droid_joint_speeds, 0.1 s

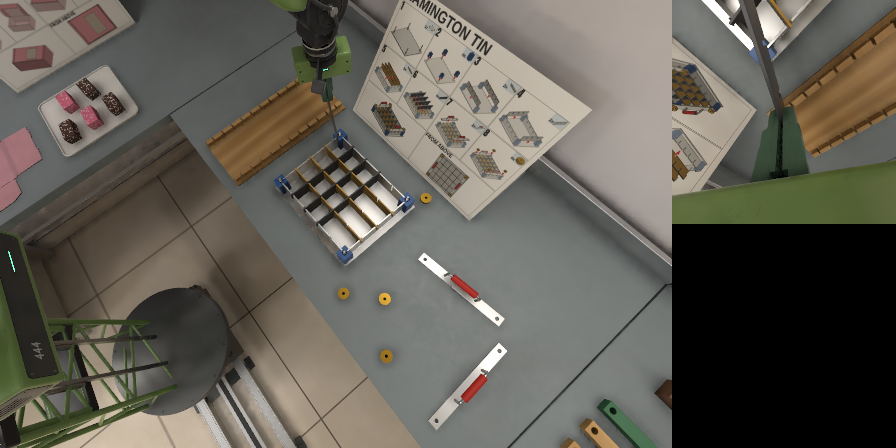R joints -6 50 92 0 38 -62, 936 91 969, 0 0 -100, -93 38 0, 2. Torso joints 755. Base. Camera 707 -361 1556, 12 30 -95, 83 -56 -7

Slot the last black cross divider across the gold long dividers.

[0.14, -0.04, 0.11, -0.01, -0.06, 0.46, 1.00, 0.000, 0.000, 0.000, 0.00]
